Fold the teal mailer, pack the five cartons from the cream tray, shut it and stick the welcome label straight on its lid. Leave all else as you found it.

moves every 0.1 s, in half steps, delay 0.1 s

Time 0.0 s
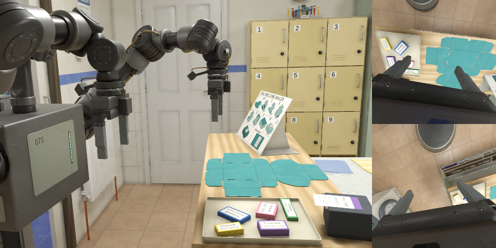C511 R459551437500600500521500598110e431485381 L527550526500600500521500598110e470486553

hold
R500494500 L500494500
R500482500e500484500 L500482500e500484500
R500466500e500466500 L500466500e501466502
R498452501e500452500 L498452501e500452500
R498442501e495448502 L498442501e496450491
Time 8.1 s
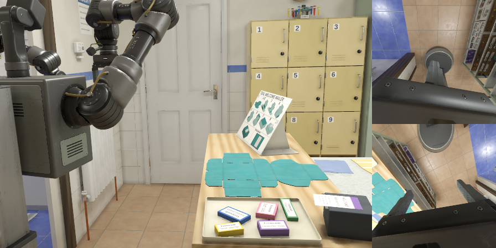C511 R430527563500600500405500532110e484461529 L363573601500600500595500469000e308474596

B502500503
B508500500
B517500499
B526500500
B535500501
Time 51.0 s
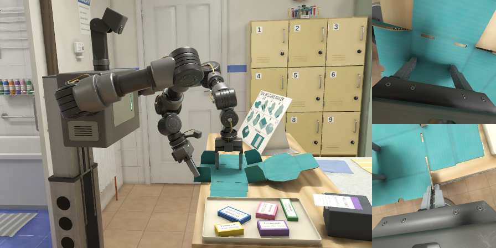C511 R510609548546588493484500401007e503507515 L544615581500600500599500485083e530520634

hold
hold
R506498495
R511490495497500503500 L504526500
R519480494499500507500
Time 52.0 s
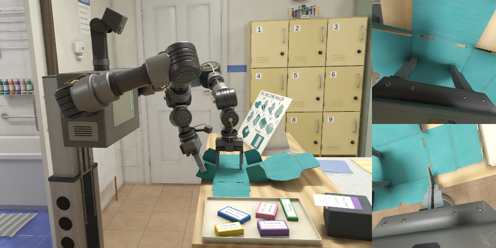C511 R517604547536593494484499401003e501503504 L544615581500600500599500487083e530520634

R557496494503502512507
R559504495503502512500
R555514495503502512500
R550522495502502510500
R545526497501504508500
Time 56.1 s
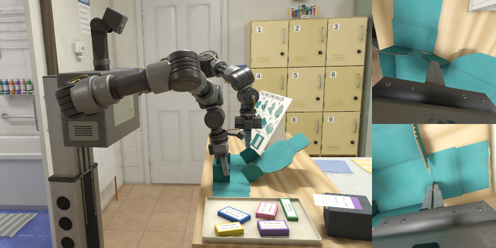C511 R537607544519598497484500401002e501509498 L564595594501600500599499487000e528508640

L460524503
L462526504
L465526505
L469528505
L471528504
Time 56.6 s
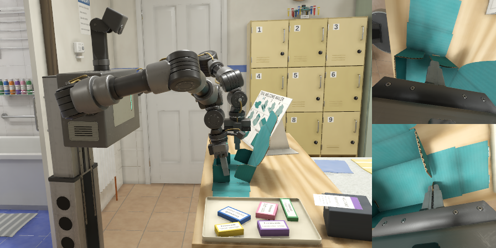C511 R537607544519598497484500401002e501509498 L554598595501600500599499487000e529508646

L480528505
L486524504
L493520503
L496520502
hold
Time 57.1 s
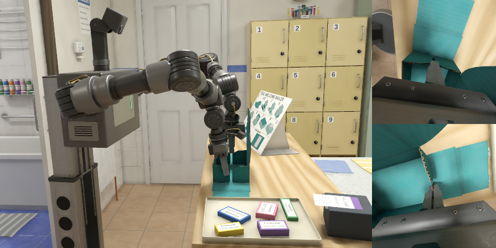C511 R537607544519598497484500401002e501509498 L549602595501600500599499487000e529510649

hold
R501518502499500498538
hold
hold
hold
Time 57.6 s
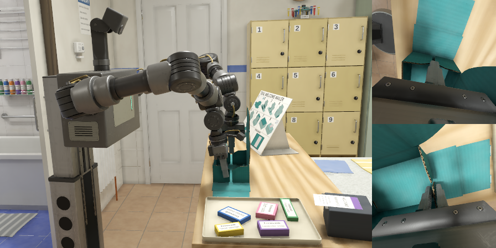C511 R537609544519598497484500401021e501510498 L548602595501600500599499487000e529510649

hold
hold
R502500499499500498500
R507502497499500494500
R514502496499500487500
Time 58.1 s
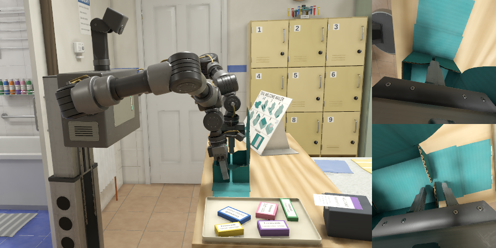C511 R537609544521598497484500401040e501510498 L548602595501600500599499487000e529510649

R522502495496500482500
R525502493496500477500
R527502492496500477500
R523502492497500479460
R516504497498500486500
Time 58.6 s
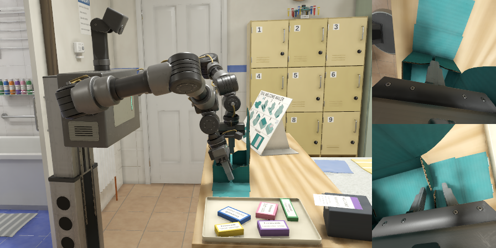C511 R542609542537593494484500401040e501511498 L548602595501600500599499487000e529510649

R509508500
hold
hold
R502502499499500498500
Re499494503 L497518503
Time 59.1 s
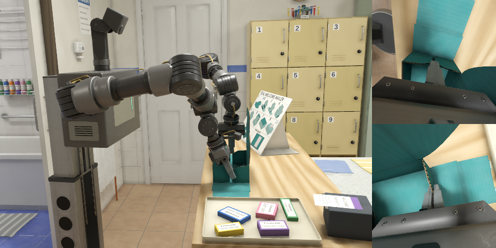C511 R544610543542591494485501401003e502512499 L548602595501600500599499487000e529510649

hold
hold
hold
L487480506501504502500
L478444510501508502500
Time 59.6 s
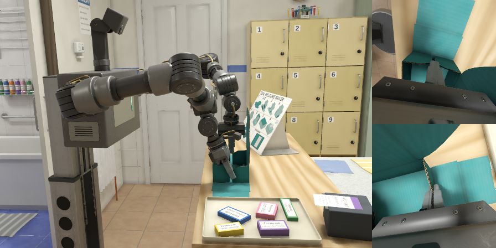C511 R543610543542591494485501401003e502511499 L548602595501600500599499486000e529510649

L476418511500512500500e480432520
R499502498 L477422517500516500540e473420519
L486452533497530499540e476440535
L499486555496548495540
R501500497504502500500 L512506591492574488540
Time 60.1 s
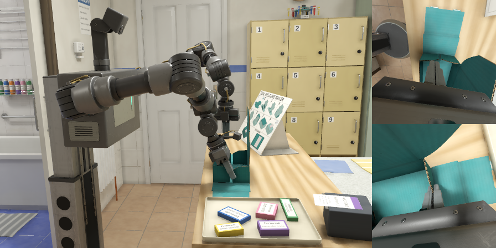C511 R544610542542591494484501401003e502511499 L543587601502600499595498469008e524496655

R501498497508500499500 L523510615492590482540
R499496498510500498500 L526510607492586482536
R497494499510500498500 L525506581494570483500
R498498496511500500500 L522504564497560484500e468508576
R499500494511500500500 L522504564498560481500e463508578
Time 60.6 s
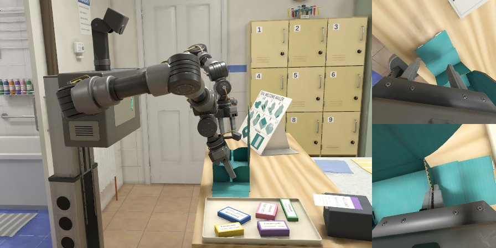C511 R544609542543590500484507402003e501511494 L549589625512599488554484417065e518498683

R500502496514500498500 L527508575496570476500e456534597
R500500496516500497500 L532512586496580471500e448554609
R501500497516500497500 L533514577495568474500
R501498497513500499500 L526516552493548479500
L517530523491526489500
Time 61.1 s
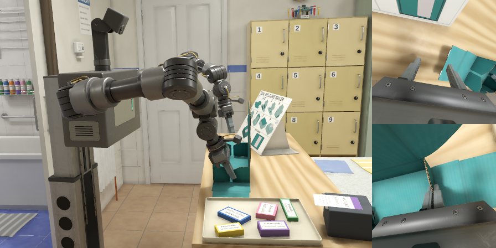C511 R544609541544589510485519403003e498514484 L556591643521594474495475403065e506506705

L509550505489510496500
L504560498489500500500
L503560497487498501500e499552513
L500540485486500502500e499546512
L497518475484500503500
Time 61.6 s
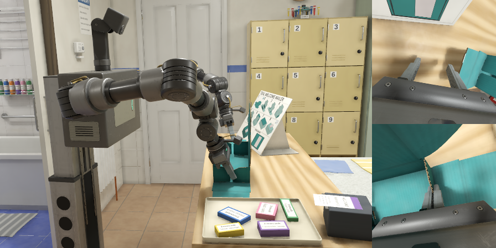C511 R544609541544589512485521403003e497515482 L558604644521591464488466407065e504517711

L495502465481500502500
L493502459479500503500
R498500501498500501500 L494502463477500504500
R499502503492502501500 L496500471477500504500
R500500504486502502500 L496496477477500502500
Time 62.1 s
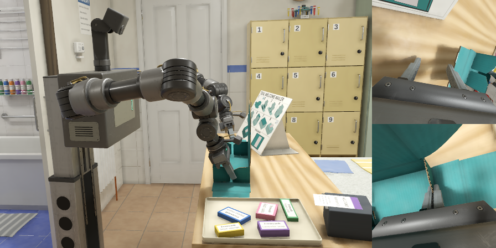C511 R544610540544589511485519403003e497514483 L557605636519584449489450414065e503524713

R500500509481500502500 L496490476477500502500
R500500511479500503500 L494486472477500502500
R501502508481500502500 L495484465476500504500
R502502504486500502500 L494478452473500503500
R501502502492500501500 L494470439473500503500
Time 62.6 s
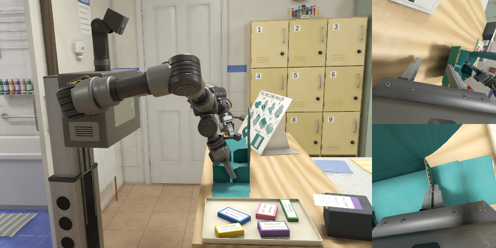C511 R544610542542591495484502401003e501512497 L556601627517570431490431428065e501529716

L492466438481500502500e511500491
L493470440
L492476438
L489484432
L487494433
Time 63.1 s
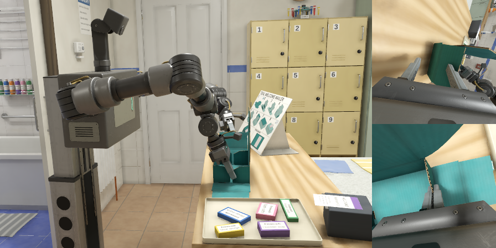C511 R544610542542591494484500401003e502512499 L554595613516564425491425434065e504529712

L490502434
L489510437499494494500
L490516443500486489500
R500500500500500500500 L492512467500488489500
hold
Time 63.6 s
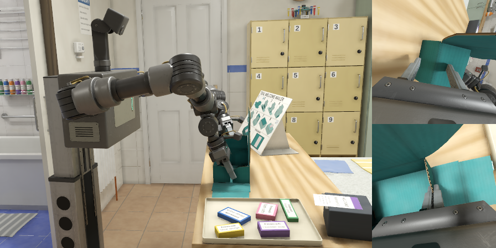C511 R544610542542591494484501401003e502512499 L552597598523563426492426434065e512531704

L499500498
hold
hold
L502504484507500497500
L502510471515496493500
L504514461523494492500e540472438
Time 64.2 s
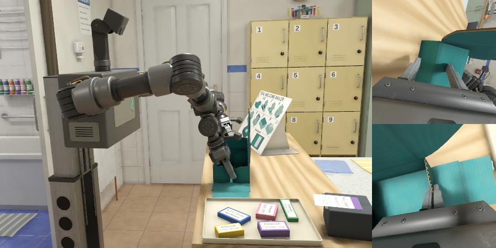C511 R544610542542591493484500401003e502512499 L552597596527564428491428432065e514531700

L507516462530492489500
L508520470545492482500
L509526481558492478500
L514524487564494476500
L516522493561494479500e534434333
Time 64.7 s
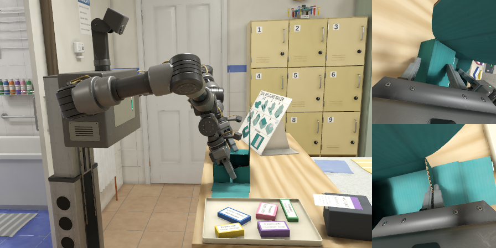C511 R544610542542591493483500401003e502512499 L553602589538578451488452413065e524522681

L515518500543496483500
L514516507526496488500
L510516513515498493500
L508518514511498495460
L507518510511500495460
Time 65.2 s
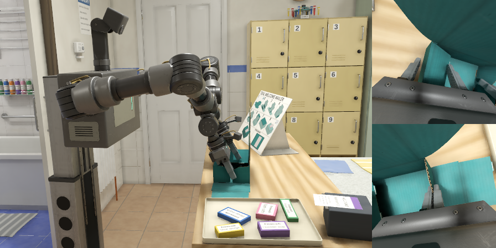C511 R544610542542591493484500401003e502511499 L556606589550584479487483402065e529514655

L506518508514500496460
L506514513516500497500
L508512518517498499460
L508508518514498498465
L507506515510500498500
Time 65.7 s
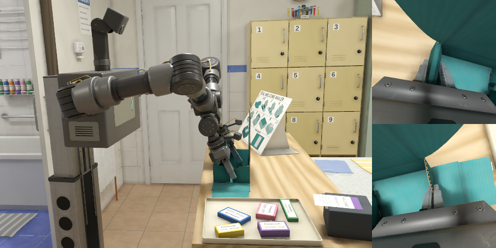C511 R544610542542591493484500401003e502511499 L558610591552585488486495401025e530515649

L504508514509500500500
L502512505507498501500
R500502500 L503510503
hold
hold
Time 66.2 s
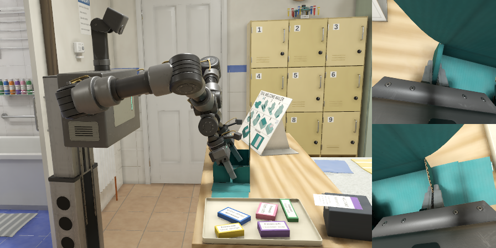C511 R544610542542591493484500401003e502512499 L558610593553584492485500401009e530514648

L503510503501496502508
hold
L503512503
L503516503
L503524503
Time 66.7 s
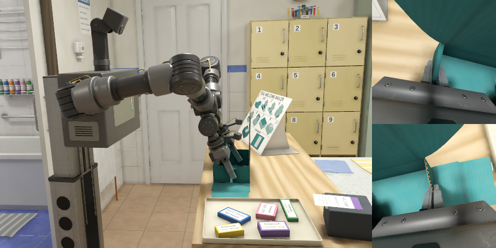C511 R544610542542591493484500401003e502512499 L558610593553585492485500401010e530514648

L503532503
L503536503
L504538505
L504536505
hold
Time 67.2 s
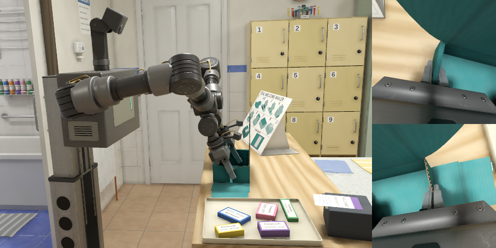C511 R544610542542591493483500401003e502512499 L558611593550586492485500401010e530516648

hold
hold
R501500502502498499538 L506526504501496493490
R500496500 L508520503
R501492502 L508512503
R503486501 L508506503
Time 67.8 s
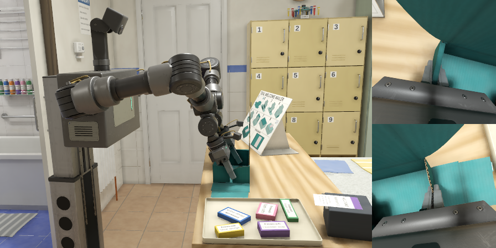C511 R543610542542591493484500401007e502512499 L557612593550586492485500401009e530516648

R500474500501500502500 L508504503
R496460500500500504500
R491442500501502506500e486448498
R488434497500502511500 L503506501499500494500
R489440494500502511500
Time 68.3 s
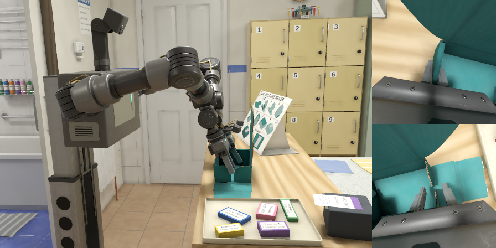C511 R542602542540591494484501401041e500505498 L558612594550586493486500401009e530516648

R492458486502502510525
R494476461504500509500 L504506498497500497500
R492488429508500507500 L502504499492500497500
R488494387514500507500 L502502499486500498500
R484494352520500504500e420514337 L504502498482500499500
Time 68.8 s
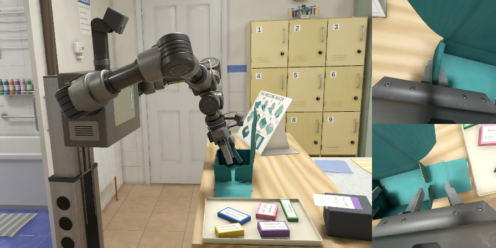C511 R540592535532595496483502402059e494497488 L558611594550586491487498401009e530516649

R482496333523500503500e394522328 L504504498480500500500e499512555
R482498335525498502500e384530344 L502502499478500499500
R485504369524498500500e402536384 L501502502481500497500
R488512409522500499500 L501502502487500499500
R494530457517500499500 L503504501491500500500
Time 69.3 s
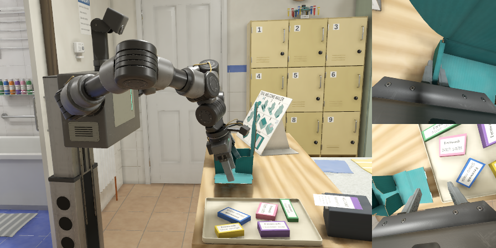C511 R535591495530594517483523404066e467505446 L558611594549584478487482403009e529519663

R501550487513500499500
R503560503511500500500
R502560505513500499500
R502540514514500498500
R504518524518500496500 L500502500
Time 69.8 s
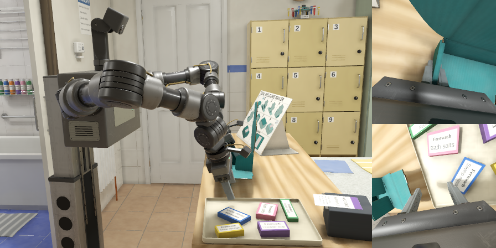C511 R535604492531591528484534407066e465517442 L558611594548584476487479403009e529519664

R506504537520500495500
R505504540520502495500
R506500537520502495500 L502502499503500497500
R503498531520500495500 L501502497508500494500
R504492529522498495500 L500502496515500493500
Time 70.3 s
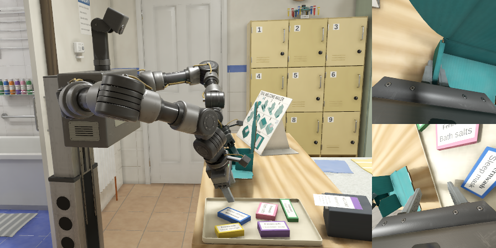C511 R536605500534584542484550415065e463523440 L558611595549584478487481403009e529518662

R505492531524498496500e490516492 L499504492517500494500
R508490532524500496500 L499506492517500494500
R508484538524500496500 L499506492516502493500
R509476549526500495500 L499508494512502492500
R511468559526500495500 L500508496506500495500
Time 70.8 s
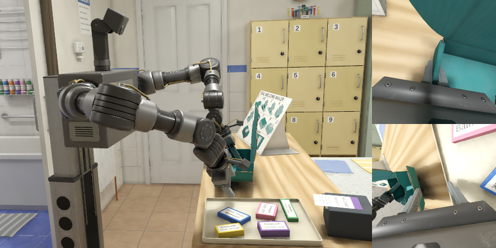C511 R537602507536573557487565425065e461526438 L558611594550586490487496401009e530516651

R513468562518500496500 L500510496502500495500
R514470560
R514476560
R515484561
R513496567
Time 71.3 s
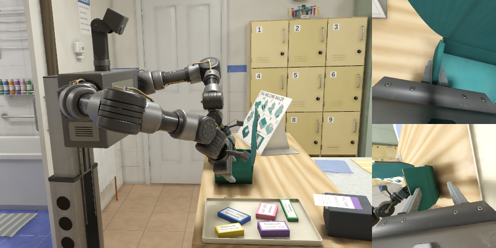C511 R540595522538565566489574434065e465528441 L558611594550586493486500401009e530516648

R511504568500502500500e543498531
R511512563499508494500
R510514552498512490500
R507514530499510492500 L501510497
hold
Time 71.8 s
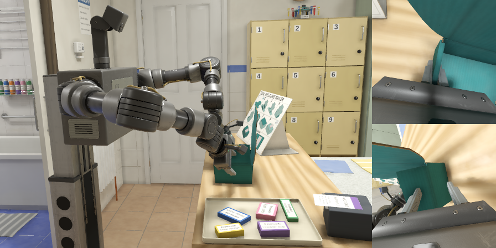C511 R543595538544563564488574434066e475530448 L558611594551586493486500401009e530515648

hold
hold
hold
R506506513491502500500
R512512526484504498500
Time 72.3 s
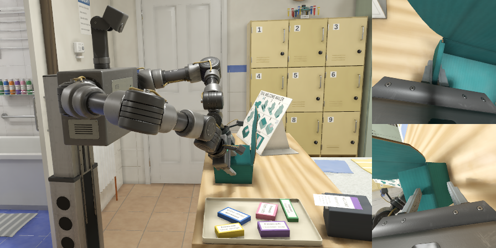C511 R543596539546563563488574434065e475531448 L558611594551586493486500401009e530515648

R517518534475506498500
R519520533468508497500
R521522528451510498500
R522524519437510497500
R522522510433506497500e581430650
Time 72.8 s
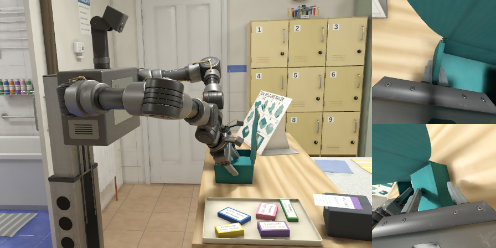C511 R547600546551577539485552416066e487525462 L558611594550586493487500401009e530515648

R518524501438506499500e561440646
R514520492455504498500e540468609 L500508496
R510520489472504497500
R507518486484502498500 L500508496
R505518487488500499460
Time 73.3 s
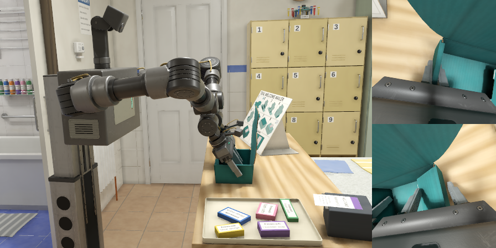C511 R550605547554584506483518403066e500514490 L558611594550586493486500401009e530515647

R505518487487500499460
R505518487486500502460 L501508497
R502516486484502503500
R503514481486502502460
R501510482487500501464
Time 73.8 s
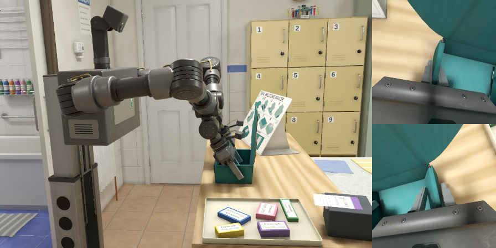C511 R551609544553585496482506402029e502515496 L558611594551586493486500401009e530515647

R500508480488500503500
hold
hold
hold
hold
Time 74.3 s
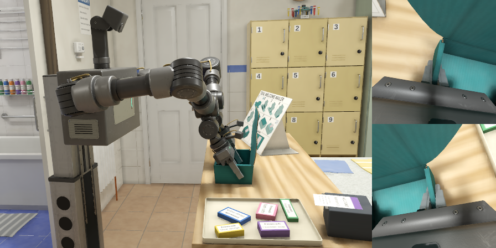C511 R551609541553584492484501401009e503515498 L558612593550586493486500401009e530515647

hold
R503512497499504503508
hold
R502514495
R502518495
R502526495
R501534493
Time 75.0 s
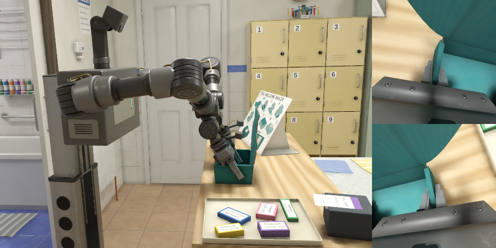C511 R551610541553585491483500401010e503515499 L558612593550586493486500401009e530515647

R501538493
R501538493
R501538493
hold
hold
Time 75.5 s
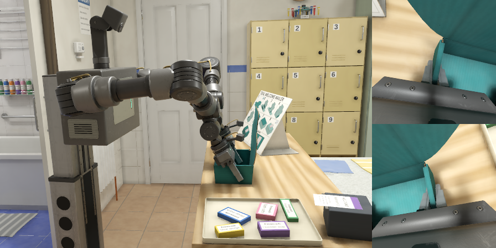C511 R550612541550586492484500401010e503517498 L558612593550586493486500401009e530515647

hold
R505528491498502495522 L504506500499500494523
R506522493
R506512493 L504504500
R506500493 L504502500
R502480495499502494500 L500488500501500497500
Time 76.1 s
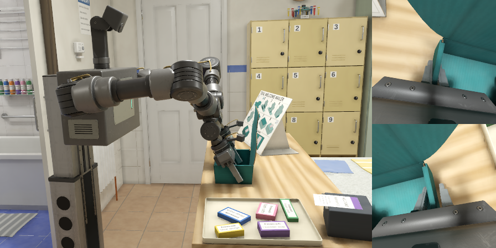C511 R550612541549587491483500401032e503516498 L558612593550586493486500401009e530515647

R495460498500502500500 L496468500501502502500
R485442505501500508500e489450496 L489444496501504508500
R476434506502500514500e487442495 L484428498502506514500
R475440507504500518500e485448491 L482430499503506516500
R480448505505500520468 L485440500504504518468
